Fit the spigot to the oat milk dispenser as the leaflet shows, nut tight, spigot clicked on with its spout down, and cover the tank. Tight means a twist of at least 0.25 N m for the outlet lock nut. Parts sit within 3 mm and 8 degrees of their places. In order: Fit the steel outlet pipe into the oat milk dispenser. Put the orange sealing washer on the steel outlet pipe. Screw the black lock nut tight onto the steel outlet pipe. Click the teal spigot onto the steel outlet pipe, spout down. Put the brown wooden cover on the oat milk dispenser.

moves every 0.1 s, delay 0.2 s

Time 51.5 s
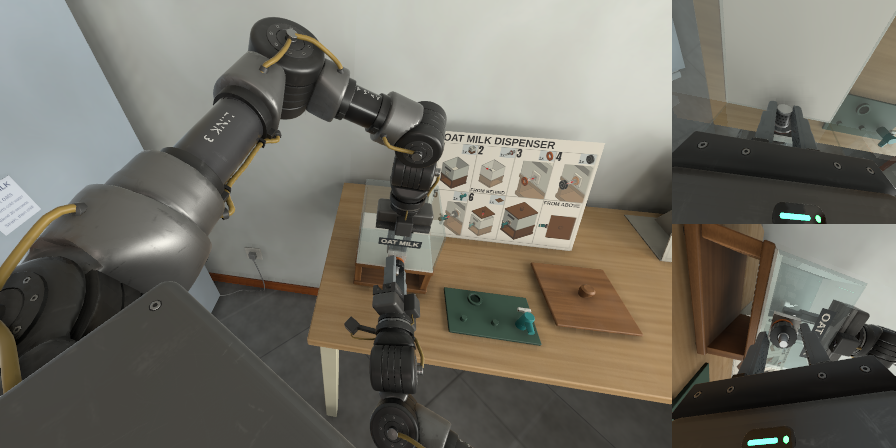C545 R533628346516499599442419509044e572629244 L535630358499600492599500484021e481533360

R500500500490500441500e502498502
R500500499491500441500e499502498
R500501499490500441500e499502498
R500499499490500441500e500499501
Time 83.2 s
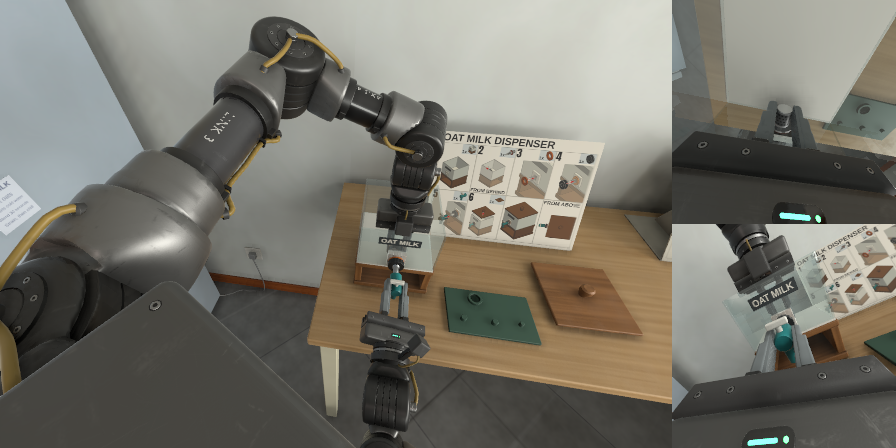C545 R531628335520487597596521483022e566637232 L535630358498600492599501484021e481533360

R501500503
R501500505
R501500505
R501500506
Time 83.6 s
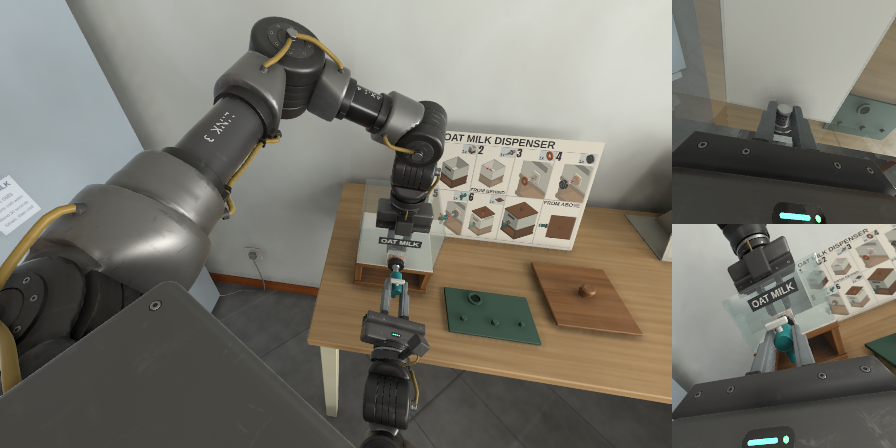C545 R531628336520486597597520484022e566637232 L535630358498600492599501484021e481533360

R502500506
R502500506
R502500505
R501500504
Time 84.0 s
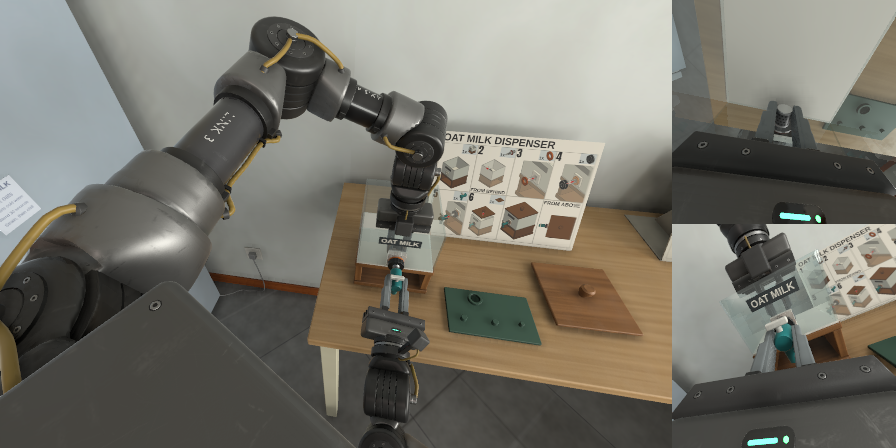C545 R532628338519486597597520484022e566636234 L535630358498600492599501484021e481533360

R501500504500501500500
R501499503
R501499503
R501500499
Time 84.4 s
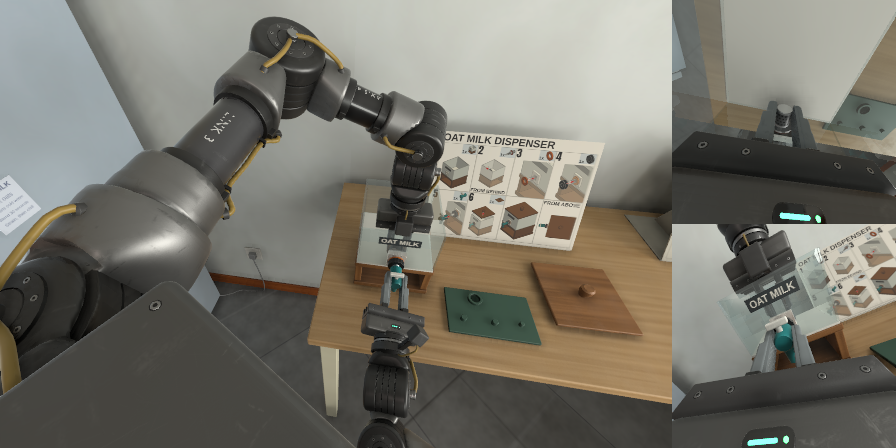C545 R532628340520486597597520484022e565636234 L535630358498600492599501484021e481533360

hold
hold
hold
hold
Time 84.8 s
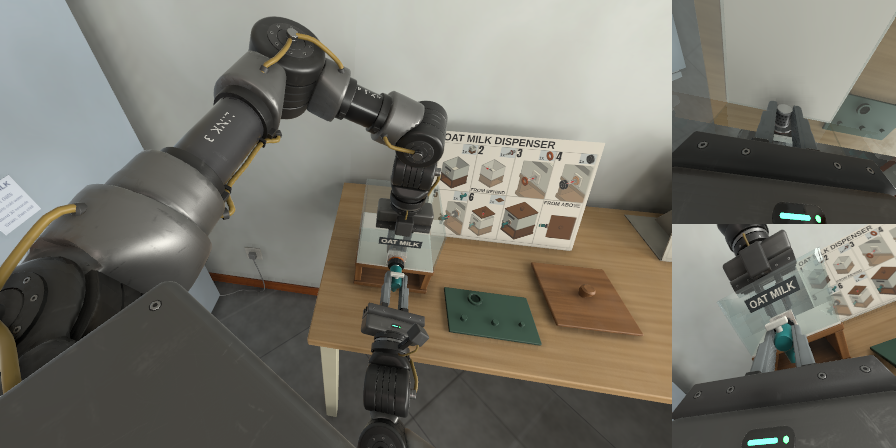C545 R532628340519486597597520484022e566636234 L535630358498600492599501484021e481533360

hold
hold
R501500498
hold
hold
hold
R500500500500500500500
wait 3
R500500499500500500515 L500500500500500500515
L500500500500500500513
